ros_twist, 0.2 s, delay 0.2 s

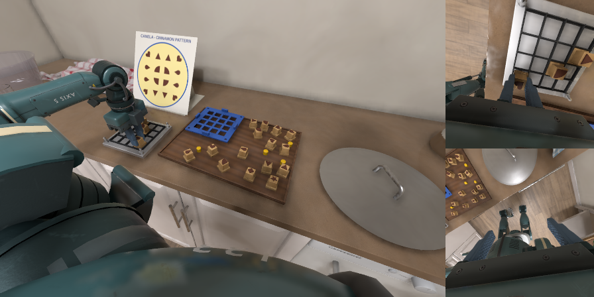R 323 -140 1361, 0 0 -100, 0 -100 0, 110. L 278 535 962, -1 1 -100, 96 27 0, 22. Base. Head 37 44. Camera 95 49 1347, 57 43 -70, 60 -80 0

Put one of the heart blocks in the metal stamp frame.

right_twist: {linear: {x: 0.000, y: 0.000, z: 0.000}, angular: {x: 0.00, y: 0.00, z: 0.00}}
right_gripper: {position: 0.110}
left_twist: {linear: {x: 0.000, y: 0.001, z: -0.005}, angular: {x: 0.00, y: 0.00, z: 0.00}}
left_gripper: {position: 0.013}
cmd_vel: {linear: {x: 0.000, y: 0.000}, angular: {z: 0.00}}
head: {pan: 0.00, tilt: 0.00}
